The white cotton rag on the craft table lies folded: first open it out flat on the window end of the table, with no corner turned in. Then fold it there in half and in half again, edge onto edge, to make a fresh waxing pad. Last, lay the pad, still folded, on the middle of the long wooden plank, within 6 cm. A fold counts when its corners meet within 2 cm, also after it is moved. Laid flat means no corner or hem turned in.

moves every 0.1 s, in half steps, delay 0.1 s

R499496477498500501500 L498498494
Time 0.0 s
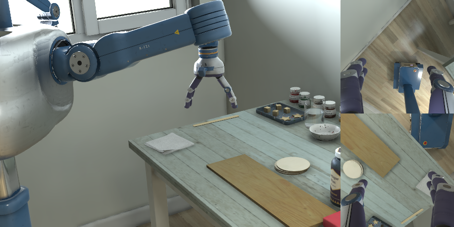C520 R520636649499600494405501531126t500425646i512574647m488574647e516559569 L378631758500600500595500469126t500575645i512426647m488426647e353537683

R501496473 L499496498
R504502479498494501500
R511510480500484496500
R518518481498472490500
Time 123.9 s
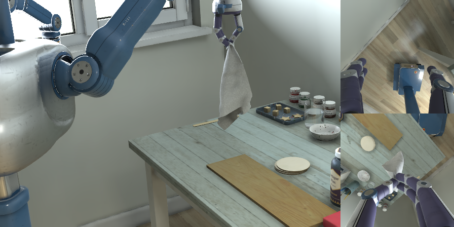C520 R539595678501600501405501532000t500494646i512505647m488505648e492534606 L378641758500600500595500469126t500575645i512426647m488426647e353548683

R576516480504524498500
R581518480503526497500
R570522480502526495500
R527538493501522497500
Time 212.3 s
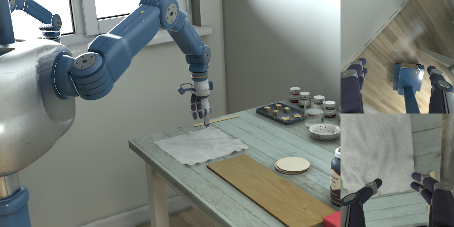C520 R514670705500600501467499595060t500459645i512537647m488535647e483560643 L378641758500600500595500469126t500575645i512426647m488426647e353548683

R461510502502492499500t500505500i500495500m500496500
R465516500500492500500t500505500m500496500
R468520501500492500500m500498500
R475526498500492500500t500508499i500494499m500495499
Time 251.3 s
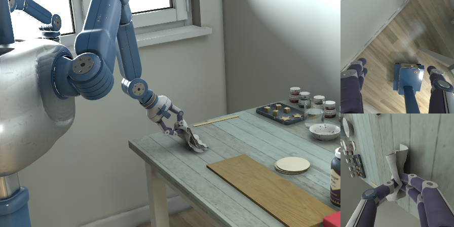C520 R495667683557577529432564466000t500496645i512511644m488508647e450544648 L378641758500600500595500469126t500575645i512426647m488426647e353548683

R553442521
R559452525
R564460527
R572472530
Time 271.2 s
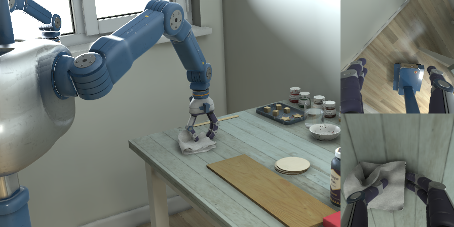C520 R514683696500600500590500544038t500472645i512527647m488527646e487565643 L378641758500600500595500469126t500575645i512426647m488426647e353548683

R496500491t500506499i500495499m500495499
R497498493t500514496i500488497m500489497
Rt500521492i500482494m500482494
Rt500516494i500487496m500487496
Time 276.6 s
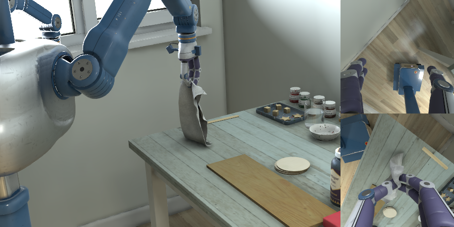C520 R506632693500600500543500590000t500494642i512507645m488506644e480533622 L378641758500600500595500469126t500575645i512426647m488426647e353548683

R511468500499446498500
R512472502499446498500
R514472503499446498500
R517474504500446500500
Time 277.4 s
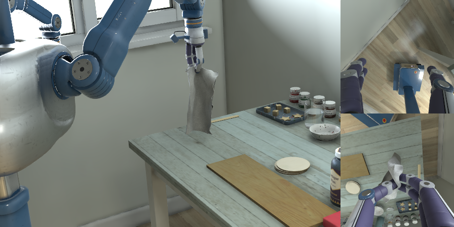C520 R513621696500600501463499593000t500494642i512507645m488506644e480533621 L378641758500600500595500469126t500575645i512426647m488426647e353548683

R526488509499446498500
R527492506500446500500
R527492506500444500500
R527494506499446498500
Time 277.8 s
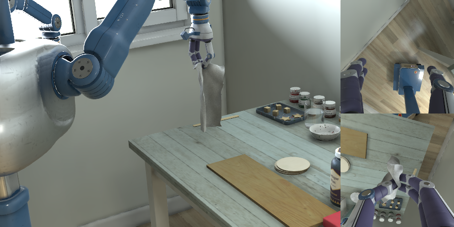C520 R519619699500600500429500570000t500494642i512507645m488506644e482536624 L378641758500600500595500469126t500575645i512426647m488426647e353548683

R527494508499446498500
R527494506499446498500
R527496506500446500500
R527496506502446499500
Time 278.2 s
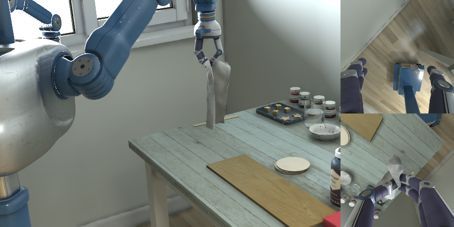C520 R524618702500600500409500541000t500494642i512507645m488506644e483540628 L378641758500600500595500469126t500575645i512426647m488426647e353548683

R526496504501446497500
R524496505501446497500
R523496503501444497500
R522498501502446495500
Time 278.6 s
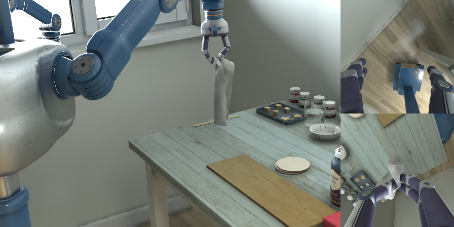C520 R531617706501600501400501496000t500494642i512507645m488506644e485546632 L378641758500600500595500469126t500575645i512426647m488426647e353548683

R520498500504448494500
R516498497504456494500
R513498494502464495500
R502502490501480497500
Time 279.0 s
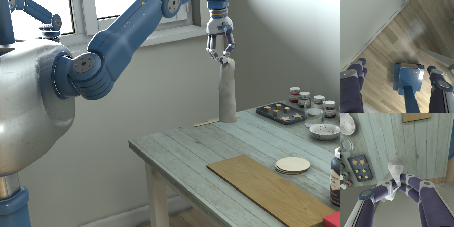C520 R536617708503600504408505461000t500494642i512507645m488506644e487550634 L378641758500600500595500469126t500575645i512426647m488426647e353548683

hold
R494502485500500500500
hold
R490506482
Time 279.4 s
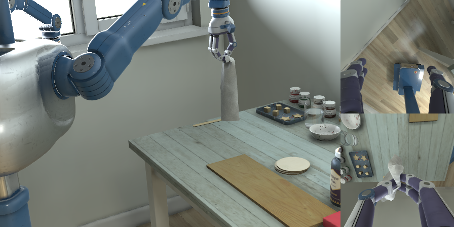C520 R537616709504600505411506455000t500494642i512507645m488506644e487551635 L378641758500600500595500469126t500575645i512426647m488426647e353548683

hold
hold
hold
hold
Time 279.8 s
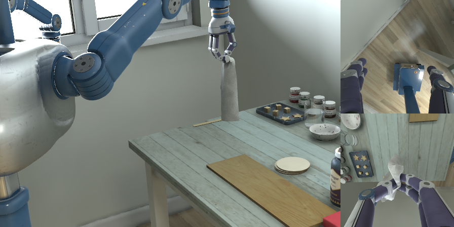C520 R537616709504600505411506455000t500494642i512507645m488506644e487551635 L378641758500600500595500469126t500575645i512426647m488426647e353548683

R488508483
hold
hold
R490506482
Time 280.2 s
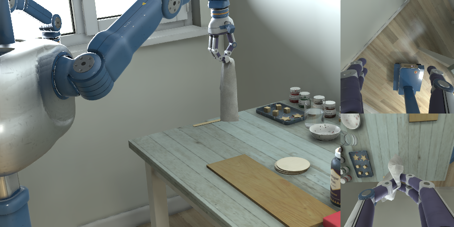C520 R537616709504600505411506455000t500494642i512507645m488506644e487551635 L378641758500600500595500469126t500575645i512426647m488426647e353548683

hold
hold
hold
hold
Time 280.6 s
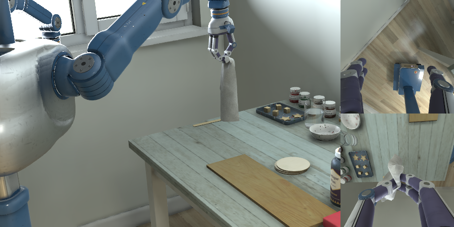C520 R537616709504600505411506455000t500494642i512507645m488506644e487551634 L378641758500600500595500469126t500575645i512426647m488426647e353548683

hold
hold
hold
hold
R506516489503500497500
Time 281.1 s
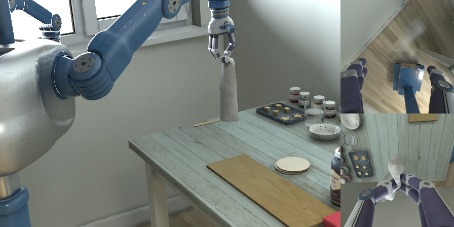C520 R537616709504600505411506455000t500494642i512507645m488506644e487551634 L378641758500600500595500469126t500575645i512426647m488426647e353548683

R523526497508500492500
R535532500511500491500
R540534502512502488500
R534540498509502490500
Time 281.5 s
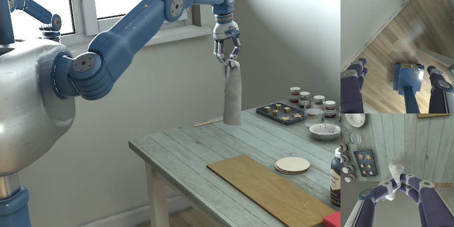C520 R543622711509599511411513455000t500494642i512507645m488506644e489553635 L378641758500600500595500469126t500575645i512426647m488426647e353548683

R521544493506500493500
R502546488502500499500
R486546482495502504500
R469540474490502507500
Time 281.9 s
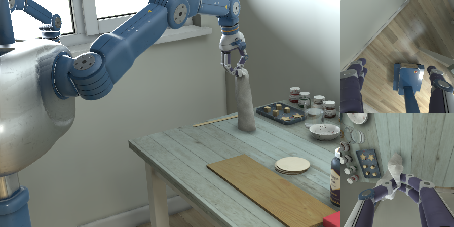C520 R548630713512598514412517456000t500494642i512507645m488506644e491559636 L378641758500600500595500469126t500575645i512426647m488426647e353548683

R455536467487500510500
R447524464486500513500
R444520461484502513500
R442518462487502510500
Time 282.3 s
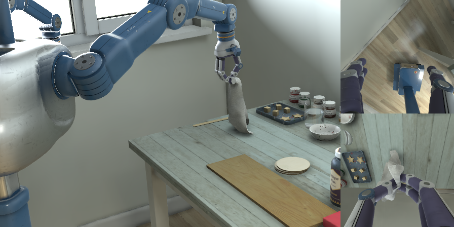C520 R541636710505600506411507455000t500494642i512507645m488506644e490559637 L378641758500600500595500469126t500575645i512426647m488426647e353548683

R441522460491500508500
R444526461
R449528463
R453530468
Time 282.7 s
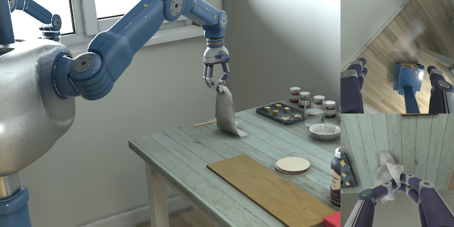C520 R530641704501600501411501455000t500494642i512507645m488506644e488553635 L378641758500600500595500469126t500575645i512426647m488426647e353548683

R457536471
R458538474
R458540474
R458540473
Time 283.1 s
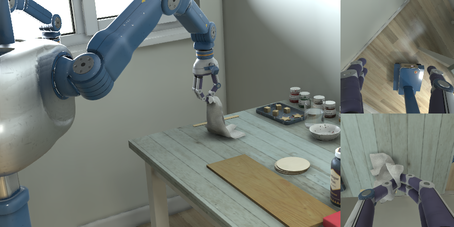C520 R519650699501600501411501455000t500494642i512507645m488506644e487548632 L378641758500600500595500469126t500575645i512426647m488426647e353548683

R458540473
R460536474
R468532477
R482518484
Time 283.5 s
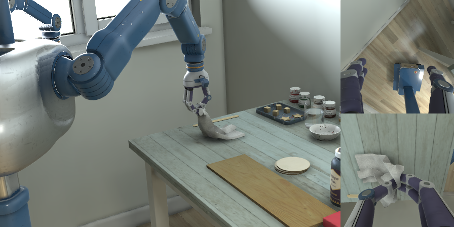C520 R510659694501600501411501455000t500494642i512507645m488506644e485546632 L378641758500600500595500469126t500575645i512426647m488426647e353548683

R493504490
hold
hold
hold
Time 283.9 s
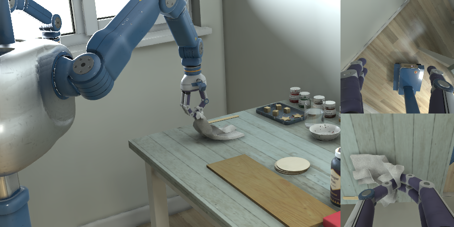C520 R509661694500600501411501455000t500494642i512507645m488506644e485546633 L378641758500600500595500469126t500575645i512426647m488426647e353548683

hold
R502496495
R504496494
hold
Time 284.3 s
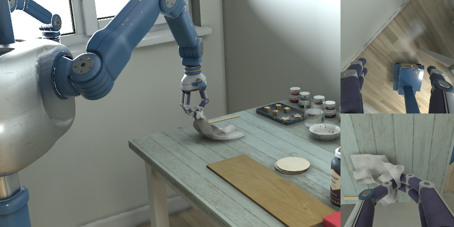C520 R509660694500600501411501455000t500494642i512507645m488506644e485546633 L378641758500600500595500469126t500575645i512426647m488426647e353548683

hold
hold
R481500502
R461504510
R447510514
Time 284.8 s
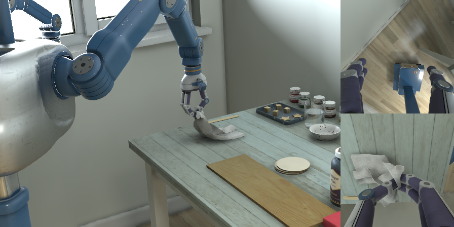C520 R509660694500600501411501455000t500494642i512507645m488506644e484546633 L378641758500600500595500469126t500575645i512426647m488426647e353548683

R442514512
R443522503
R447530495
R453536488
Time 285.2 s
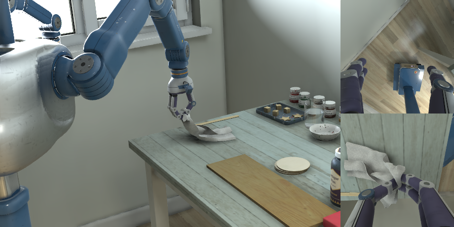C520 R496664697501600500411501455000t500494642i512507645m488506644e475546640 L378641758500600500595500469126t500575645i512426647m488426647e353548683

R458538483
R463538481
R467536479
R471532478
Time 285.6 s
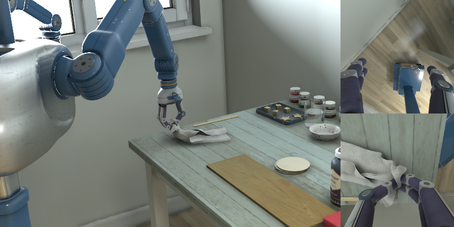C520 R488672695501600500411501455000t500494642i512507645m488506644e470548644 L378641758500600500595500469126t500575645i512426647m488426647e353548683

R472530480
R474528481
R477526482
R488514488
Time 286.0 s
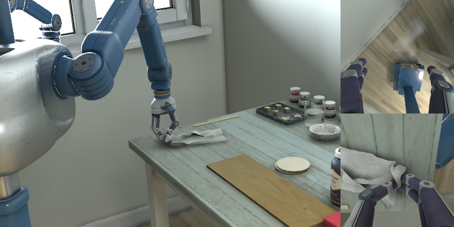C520 R481680691501600500411501455000t500494642i512507645m488506644e466550647 L378641758500600500595500469126t500575645i512426647m488426647e353548683

hold
R500498496
hold
R498498494
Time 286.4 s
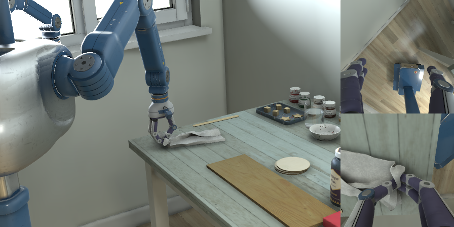C520 R479682690500600501411501455000t500494642i512507645m488506644e466551648 L378641758500600500595500469126t500575645i512426647m488426647e353548683

R488496492t500505497i500495497m500496498
R478494490t500490501i500508500m500509501
R472486486t500480503i500518502m500518502
R472474486t500478503i500520502m500520502
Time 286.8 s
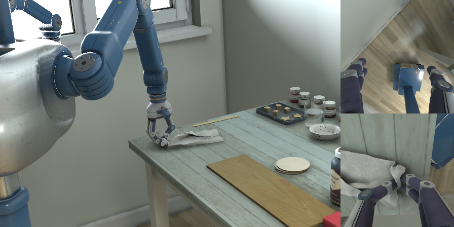C520 R478682689500600500411501455000t500494642i512507645m488507644e464550649 L378641758500600500595500469126t500575645i512426647m488426647e353548683

R493456494t500486502i500513501m500513501
R518442505500502500500t500495501
R533454510500514500500
R538476512500528500500
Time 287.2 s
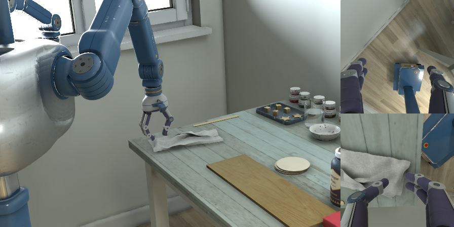C520 R475673689501600501410501456036t500473645i512526646m488526646e461544645 L378641758500600500595500469126t500575645i512426647m488426647e353548683

R535488511500534500500
R532490512500536500500
R531490511500538500500
R532488508500538500500
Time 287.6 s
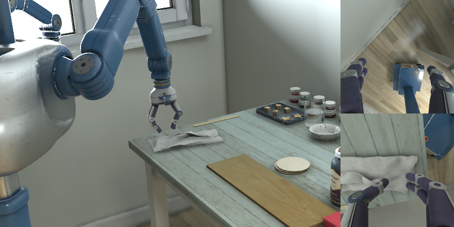C520 R483670692500600501403500477036t500473646i512526646m488526646e467544642 L378641758500600500595500469126t500575645i512426647m488426647e353548683

R532488508500538500500
R533488510499536498500
R533488510499536498500
R531488511502536499500
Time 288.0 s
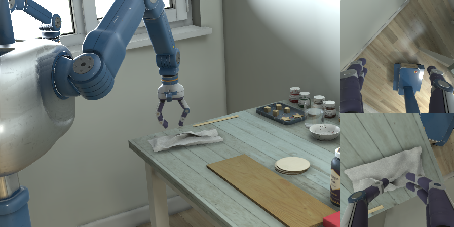C520 R490667695500600500400500505036t500473646i512526646m488526646e472545641 L378641758500600500595500469126t500575645i512426647m488426647e353548683

R530490509502536499500
R532490508499536498500
R532488508499538498500
R530488509500538500500
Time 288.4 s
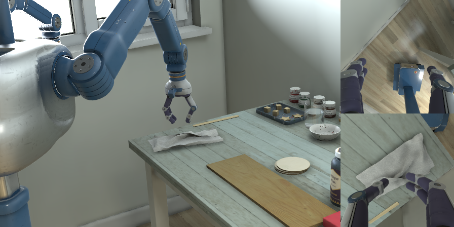C520 R495666697500600500404500529036t500473646i512526646m488526646e476547641 L378641758500600500595500469126t500575645i512426647m488426647e353548683

R525490507500530500500
R521492504502524499500
R513494499502514499500
hold
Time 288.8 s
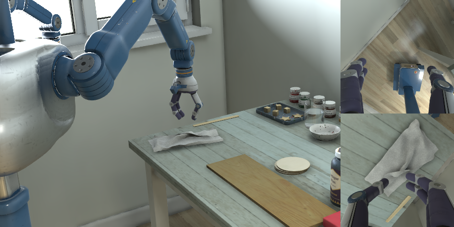C520 R502664700500600500415500553036t500473646i512526646m488526646e478549640 L378641758500600500595500469126t500575645i512426647m488426647e353548683

R500496496
R500496496499500498500
hold
R500498496
